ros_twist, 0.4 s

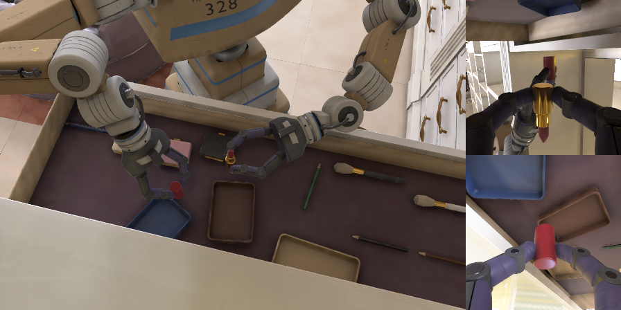R 385 -341 163, 42 13 -90, -29 96 0, 15, tips 0 -14 145, 0 17 146. L 398 -214 164, -17 -97 -17, 99 -17 0, 13, tips 0 15 145, 0 -15 146. Camera 660 -373 906, -34 20 -92, 52 85 0

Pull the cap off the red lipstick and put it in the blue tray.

right_twist: {linear: {x: 0.007, y: -0.079, z: -0.097}, angular: {x: 0.00, y: 0.00, z: -0.69}}
right_gripper: {position: 0.000}
right_thumb: {thumb_x: 0.000, thumb_y: 0.000, thumb_z: 0.000}
right_index: {index_x: 0.000, index_y: 0.000, index_z: 0.000}
left_twist: {linear: {x: 0.000, y: 0.000, z: 0.000}, angular: {x: 0.00, y: 0.00, z: 0.00}}
left_gripper: {position: 0.000}
left_thumb: {thumb_x: 0.000, thumb_y: 0.000, thumb_z: 0.000}
left_index: {index_x: 0.000, index_y: 0.000, index_z: 0.000}
